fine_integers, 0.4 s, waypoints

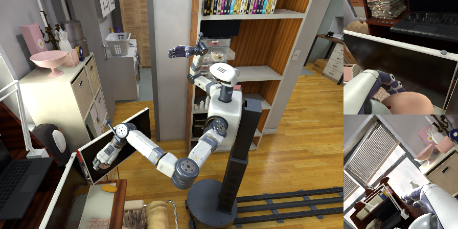R 377 -110 746, 4 100 -8, 99 -3 12, 96, tips 15 -12 123, 21 106 124, 4 106 125, -13 107 122, -28 104 102. L 568 531 391, 40 -16 -90, -28 -96 5, 59, tips 15 -10 124, 24 -82 125, 6 -85 125, -10 -42 56, -22 -42 51. Base. Camera 48 1023 1118, 26 -77 -58, -95 -31 0
37676,-11002,74582,-12390,-13442,-12810,9600,1495,-1194,12309,2112,10564,12425,394,10624,12531,-1255,10667,12163,-2814,10436,10223,56796,53084,39134,29371,-4070,6466,5882,1494,-998,12427,2369,-8248,12520,580,-8511,12506,-990,-4229,5607,-2202,-4159,5072,0,0,0

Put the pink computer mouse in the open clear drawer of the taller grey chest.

37670,-11049,74622,-12391,-13438,-12810,9600,1493,-1193,12310,2112,10562,12425,393,10622,12532,-1256,10666,12164,-2814,10435,10224,56559,47430,54579,27045,-10485,5557,4410,1604,-3245,12116,2271,-7000,12412,571,-7350,12315,-1000,-4247,5594,-2138,-4176,5137,-23,-10,-1
